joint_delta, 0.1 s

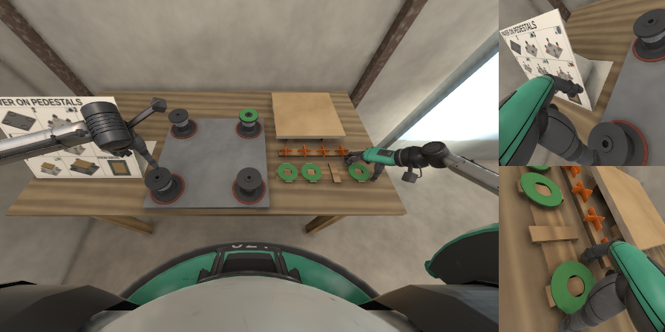R joints 18 70 -39 76 115 -43 -71, 430 -441 2, 0 0 -100, 71 71 0, 96, tips 15 -9 124, 23 104 125, 6 106 125, -10 40 66, -21 39 60. L joints 64 78 -78 136 39 -95 109, 382 312 175, 0 0 -100, -64 -77 0, 96, tips 15 12 123, 24 -104 125, 6 -106 125, -10 -40 66, -22 -40 59. Torso joints 313. Base. Head 0 55. Camera 97 0 576, 52 0 -85, 0 -100 0

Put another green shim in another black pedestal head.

R500500500500500500500489t500508500i500492500m500494500r500500500l500500500 Lt500499500i500498499m500499500r500500500l500500500 B500500500
